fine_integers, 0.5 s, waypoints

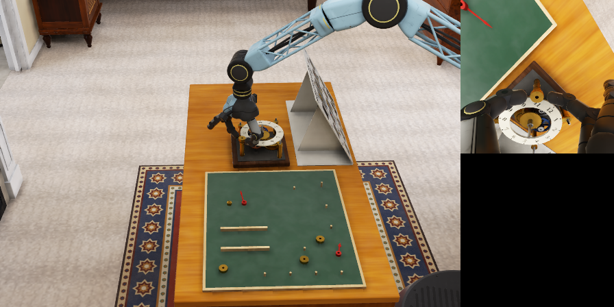R 893 -113 94, 0 0 -100, 84 -54 0, 34, tips 0 -30 158, 30 122 159, 0 27 160, -30 123 159. Camera 600 1388 1205, 17 -78 -61, -98 -21 -1
89266,-11280,9371,-27586,-14980,-19,3449,0,-3032,15789,3034,12214,15863,0,2747,16036,-3034,12270,15876

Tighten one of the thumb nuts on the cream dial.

89204,-11208,8946,-21817,-22602,-25,3395,0,-2981,15807,3034,12403,15741,0,2760,16027,-3034,12407,15766
